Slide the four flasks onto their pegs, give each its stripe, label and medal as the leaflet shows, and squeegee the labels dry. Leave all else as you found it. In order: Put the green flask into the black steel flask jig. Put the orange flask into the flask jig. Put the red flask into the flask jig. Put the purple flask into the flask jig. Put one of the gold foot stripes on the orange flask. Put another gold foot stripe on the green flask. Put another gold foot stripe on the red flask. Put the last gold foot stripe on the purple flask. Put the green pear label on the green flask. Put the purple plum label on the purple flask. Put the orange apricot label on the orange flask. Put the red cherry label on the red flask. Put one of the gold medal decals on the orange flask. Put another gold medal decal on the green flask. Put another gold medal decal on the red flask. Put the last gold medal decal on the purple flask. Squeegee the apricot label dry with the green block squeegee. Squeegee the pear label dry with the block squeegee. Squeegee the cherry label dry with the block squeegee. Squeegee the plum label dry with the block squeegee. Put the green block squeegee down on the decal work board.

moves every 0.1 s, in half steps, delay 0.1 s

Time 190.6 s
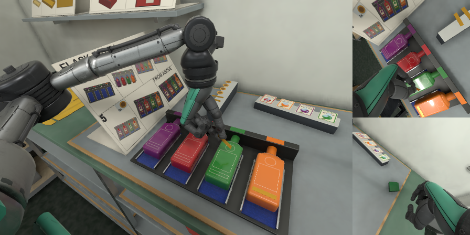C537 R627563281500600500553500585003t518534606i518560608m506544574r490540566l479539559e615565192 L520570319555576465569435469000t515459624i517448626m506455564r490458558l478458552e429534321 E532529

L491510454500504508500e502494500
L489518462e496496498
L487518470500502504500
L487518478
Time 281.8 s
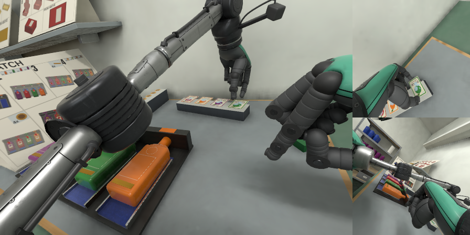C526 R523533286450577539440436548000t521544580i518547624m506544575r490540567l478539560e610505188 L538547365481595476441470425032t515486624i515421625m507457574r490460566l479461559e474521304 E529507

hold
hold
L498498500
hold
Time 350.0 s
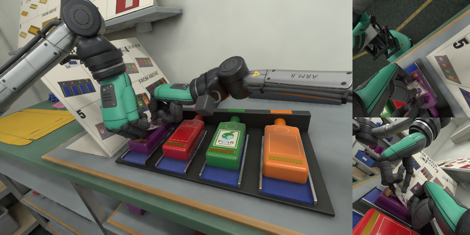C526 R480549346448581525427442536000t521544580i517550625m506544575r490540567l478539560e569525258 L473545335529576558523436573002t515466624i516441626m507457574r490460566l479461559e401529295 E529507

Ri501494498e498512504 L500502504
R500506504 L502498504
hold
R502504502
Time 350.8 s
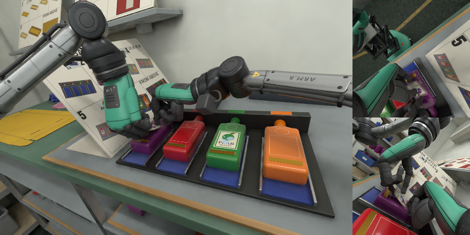C526 R480549347448582525427442536000t521544580i518545624m506544575r490540567l478539560e568527258 L473546336529576558523436573002t515466624i516441626m507457574r490460566l479461559e402529296 E529507

R496488490i500502501 L504500502
R496494490
R494498490 L502502504
R496500492i499502501
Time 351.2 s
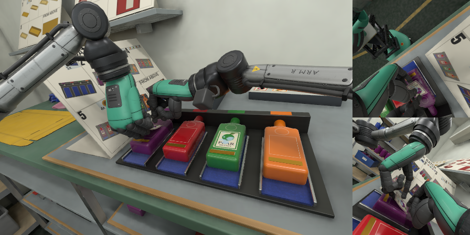C526 R480546345448582525427442536000t521544580i518546624m506544575r490540567l478539560e569525257 L474546336529576558523436573002t515466624i516440626m507457574r490460566l479461559e402528296 E529507

hold
R500498498
Li500500499
hold
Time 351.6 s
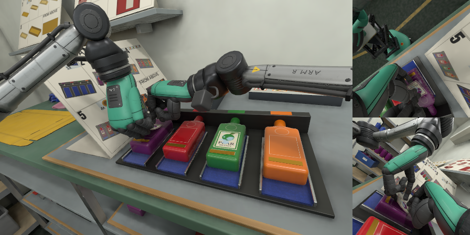C526 R479546344448582525427442536000t521544580i517547624m506544575r490540567l478539560e569524257 L474546337529576558523436573002t515466624i516440626m507457574r490460566l479461559e402529296 E529507

R500500500
hold
Li499500501
hold
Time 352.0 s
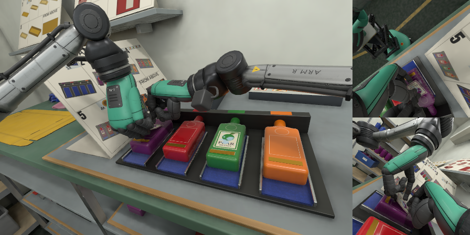C526 R479546344448582525427442536000t521544580i517547624m506544575r490540567l478539560e569524257 L474546337529576558523436573002t515466624i516441625m507457574r490460566l479461559e402529296 E529507

L500498498
hold
hold
hold
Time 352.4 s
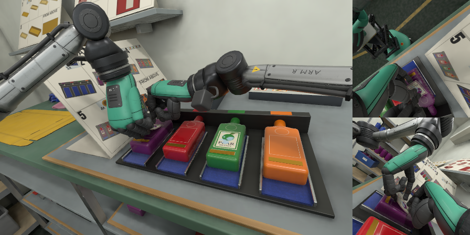C526 R479546344448582525427442536000t521544580i517547624m506544575r490540567l478539560e569524257 L474546337529576558523436573002t515466624i516440626m507457574r490460566l479461559e402529296 E529507

L498500500500502500500
L498500500500504500500
L498500500500506500500
L498498500500508500500
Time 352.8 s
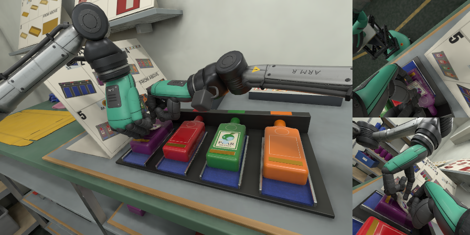C526 R479546344448582525427442536000t521544580i517547624m506544575r490540567l478539560e569524257 L474546337531576557525436573002t515466624i516440626m507457574r490460566l479461559e402529296 E529507

hold
L500500500
hold
hold
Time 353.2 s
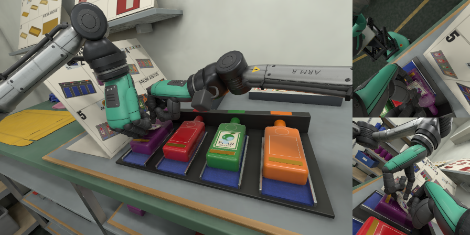C526 R479546344448582525427442536000t521544580i517547624m506544575r490540567l478539560e569524257 L474546337532576556527436572002t515466624i516440626m507457574r490460566l479461559e402529296 E529507

hold
R500502498 Li500501499
R500506498 L502498498
R502508500500498500500
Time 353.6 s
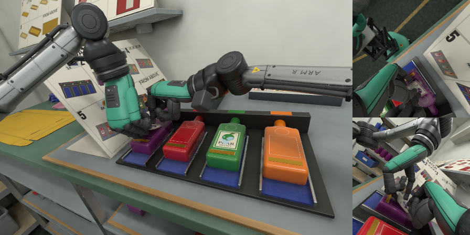C526 R479547344448582525427442536000t521544580i517547624m506544575r490540567l478539560e570524257 L474546337532576556527436572002t515466624i516441625m507457574r490460566l479461559e402529296 E529507

R502508500
R500508498
R500510498 Li499499501
R500510498
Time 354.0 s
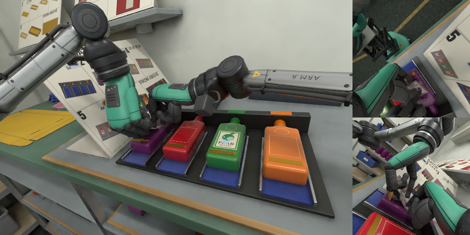C526 R479549344448582525426442535000t521544580i517547624m506544575r490540567l478539560e570526257 L474546337532576556527436572001t515466624i516442625m507457574r490460566l479461559e402529296 E529507

R500510498 Li499499501
R500510500
R500514500498498500500
R498516500
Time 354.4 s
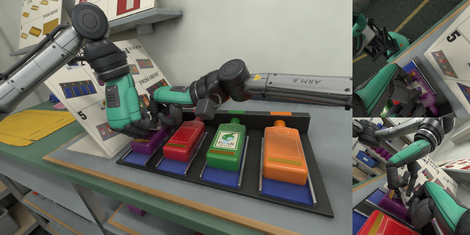C526 R480550344448581525427442535000t521544580i517548625m506544575r490540567l478539560e570527257 L474546337532576556527436572002t515466624i516440626m507457574r490460566l479461559e402529296 E529507

R498518500500498498500
Li500500499
hold
hold
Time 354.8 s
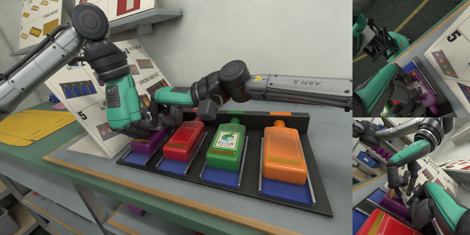C526 R480550344447581525427442535000t521544580i517550625m506544575r490540567l478539560e570527258 L474546337532576556527436572002t515466624i516441625m507457574r490460566l479461559e402529297 E529507

Ri501497499
hold
hold
Ri500497499
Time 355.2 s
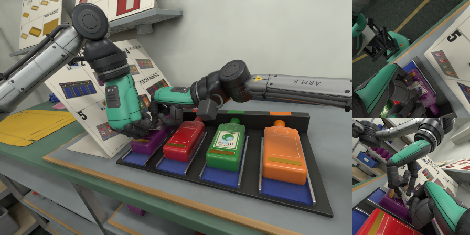C526 R480550344447581525427442535000t521544580i517550625m506544575r490540567l478539560e570527258 L474546337532576556527436572002t515466624i516441625m507457574r490460566l479461559e402529297 E529507

R496516500
Ri500496499
hold
Ri501495498
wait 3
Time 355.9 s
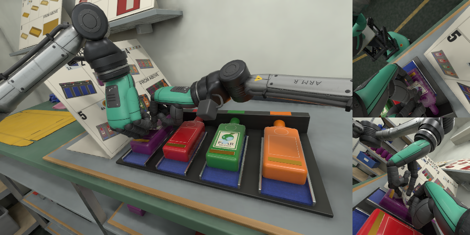C526 R480550344447581525427442535000t521544580i517551625m506544575r490540567l478539560e570527258 L474546337532576556527436572002t515466624i516441625m507457574r490460566l479461559e402529297 E529507

hold
Ri501493498
hold
Ri501492497 L498502504
Ri501491497
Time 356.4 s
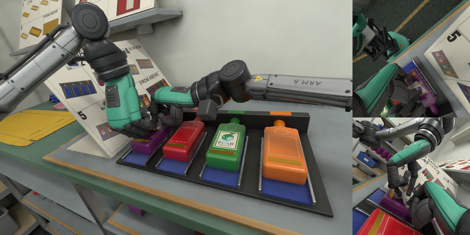C526 R480550344447581525427442535000t521544580i517550625m506544575r490540567l478539560e571527258 L474546337532576556527436572002t515466624i516441625m507457574r490460566l479461559e402529297 E529507

L500502504
hold
Ri502491497
Ri502491496
Ri502490496 L498500496
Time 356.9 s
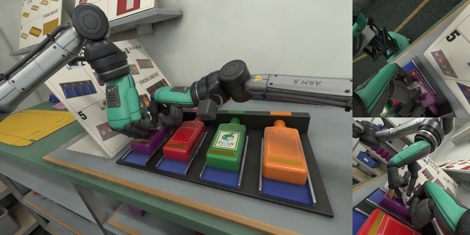C526 R480550344447581525427442535000t521544580i517549625m506544575r490540567l478539560e570527258 L474546337532576556527436572002t515466624i516441625m507457574r490460566l479461559e402529297 E529507

Ri501491497 L494498490
L493496486502498500500
L493494484
L493488484504494498500
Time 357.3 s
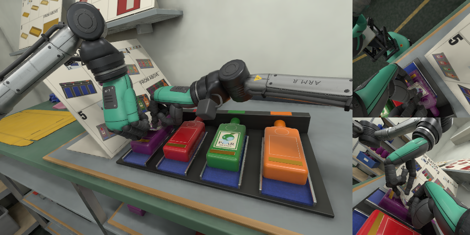C526 R480550344447581525427442535000t521544580i517548625m506544575r490540567l478539560e570527258 L473546335532576557526435571002t515466624i516441625m507457574r490460566l479461559e401529296 E529507

L491484484508490496500
L491480484510488496500
R498516500 L489480485510488496500
R498506500i502491496 L489482487510490496500
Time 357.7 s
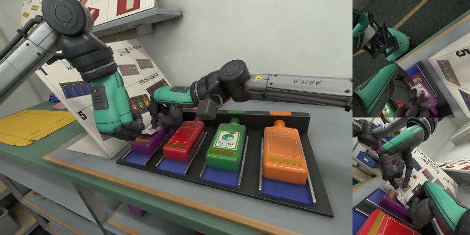C526 R480550344447581525427442535000t521544580i517549625m506544575r490540567l478539560e570527258 L471542331530572563520431569002t515466624i516441625m507457574r490460566l479461559e398529293 E529507

R496494500 L489484489508492496500
R494488494i501491496 L490484492508492496500
R493486486i501492496 L494486492506492498500
R493492482i500499500 L494488492504494498500
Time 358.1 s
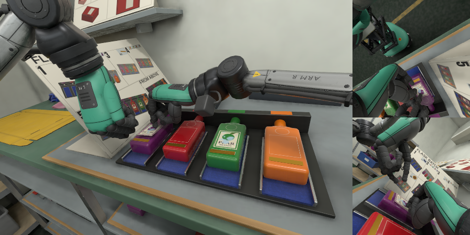C526 R479548343448582524426443535000t521544580i519541622m506544575r490540567l478539560e570525257 L468538329527566570513426565002t515466624i516441625m507457574r490460566l479461559e395529290 E529507

R493500484i499505502 L496492494504496498500
R496510492i499506503 L498496496
R498516496i499505502
R500516498 L500500500
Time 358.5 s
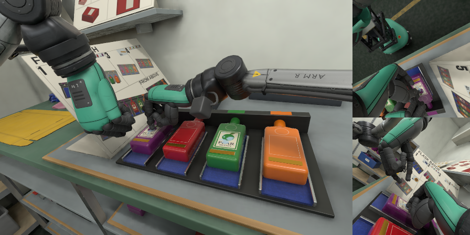C526 R477548341448582524426443535000t521544580i518543623m506544575r490540567l478539560e572524256 L467536328526564573510423564002t515466624i516441625m507457574r490460566l479461559e395529290 E529507

R500512500i500502501
Ri500500501
R498512502
Ri500501500
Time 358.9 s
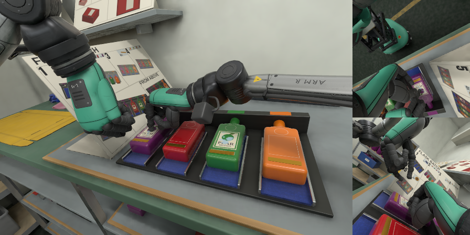C526 R478550341448582524426442535000t521544580i518547624m506544575r490540567l478539560e572525257 L467536328526564573510423564002t515466624i516441625m507457574r490460566l479461559e395529290 E529507

R498510500
R496502502
R496494500i500499500
R494488492
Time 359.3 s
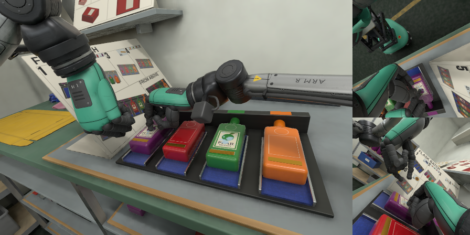C526 R477549340448582524426442535000t521544580i517548624m506544575r490540567l478539560e572525256 L467536328525564573510424564002t515466624i516441625m507457574r490460566l479461559e395529290 E529507

R493488482i500498500
R491494480i500499500
R491502480
R495510488
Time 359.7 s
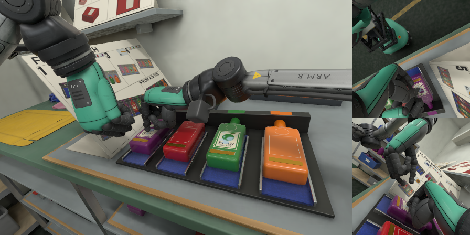C526 R476548337448582524426442535000t521544580i517547624m506544575r490540567l478539560e573523255 L467536328526564573510424564002t515466624i516441625m507457574r490460566l479461559e395529290 E529507

R498514496
R500514498
R500512498
hold
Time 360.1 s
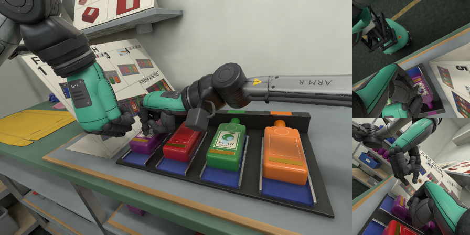C526 R475550336448582524426442535000t521544580i517549625m506544575r490540567l478539560e574523255 L467536328526564573510424564002t515466624i516441625m507457574r490460566l479461559e395529290 E529507

R498510502
hold
R500510502
Ri500498499
R500508504
R500500504i500497499
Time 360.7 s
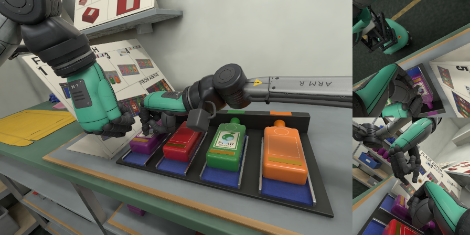C526 R475550336447582524426442535000t521544580i517550625m506544575r490540567l478539560e574523255 L467536328525564573510424564002t515466624i516441625m507457574r490460566l479461559e395529290 E529507

R500492504i501495498
R500482502i500497499
R498478500
R498484498
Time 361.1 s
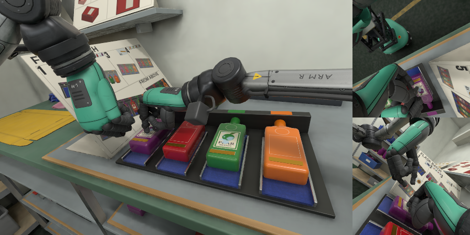C526 R475547336448582524426443535000t521544580i518546624m506544575r490540567l478539560e573522255 L467536328525564573510424564002t515466624i516441625m507457574r490460566l479461559e395529289 E529507

Ri500502501
hold
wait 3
L500498498
hold
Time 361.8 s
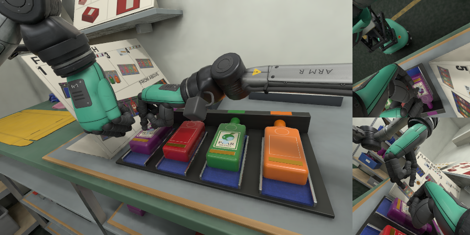C526 R475546336448582524426443535000t521544580i518548625m506544575r490540567l478539560e573521255 L467536328525564573510424564002t515466624i516441625m507457574r490460566l479461559e395529290 E529507

L500498498
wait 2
R514488495 L502500500502494500500t500504500i500496501
R533478490 L504498500504488498500t500509500i499491500
R547472482 L508496502506482498500t500514500i499486500
R555472479 L510496504506478496500t500517500i499483500
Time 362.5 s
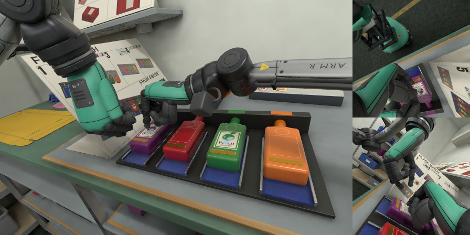C526 R479544335448582524426443535000t521544580i518548625m506544575r490540567l478539560e576520253 L468536328523563574507423563007t515469624i516437625m507457574r490460566l479461559e395529290 E529507

R565478475 L512498505506474494500i500488500
R571486471 L514498507508470494500
R576490470 L516496507508468494500
R575492472 L516496509506466492500e517484511
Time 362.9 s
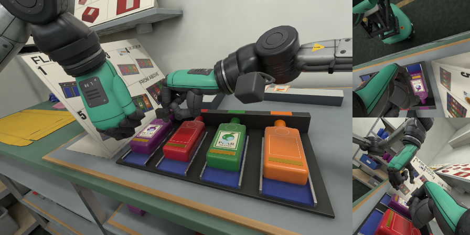C526 R492539329448582524426442535000t521544580i518548625m506544575r490540567l478539560e587518245 L470535329509558581492420559031t515485625i515421625m507457574r490460566l479461559e398528292 E529507

R573496472 L517496511504466492500
R573498474 L519494513504466492500
R575496472 L521496513502466490500
R577496472 L521498513502466490500
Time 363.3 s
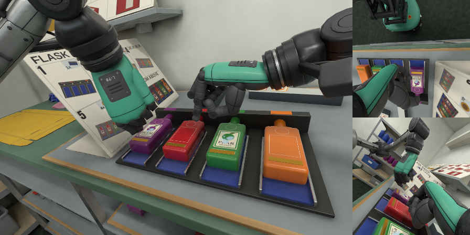C526 R508538322448582525426442535000t521544580i518548625m506544575r490540567l478539560e598519235 L473534332491555583473419552032t515486624i515421625m507457574r490460566l479461559e402524295 E529507

R577496474 L521496513500468490500
R575496476 L521496515499468488500
R569496477 L521496517495468486500
R561494479 L523496517495468486500e523486511
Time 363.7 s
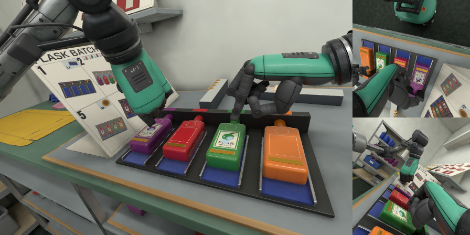C526 R525537316448582525426442535000t521544580i518548625m506544575r490540567l478539560e607521225 L477533335475557578455422543032t515486624i515421625m507457574r490460566l479461559e408522299 E529507

R553496481 L523496517495470486500
R545498484 L523496517495470484500
R537498488 L521498519493470484500
R529496489 L521498521493470484500
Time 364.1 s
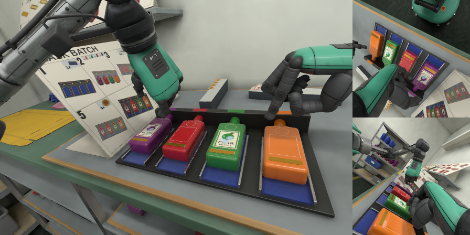C526 R536536311448582524426442535000t521544580i518548625m506544575r490540567l478539560e611523217 L482533338464565567437430534032t515486624i515421625m507457574r490460566l479461559e414520301 E529507

R516496493 L521498519493470484500
R506498498 L521498519493470484500
L521498519493470484500
L523498521493470484500
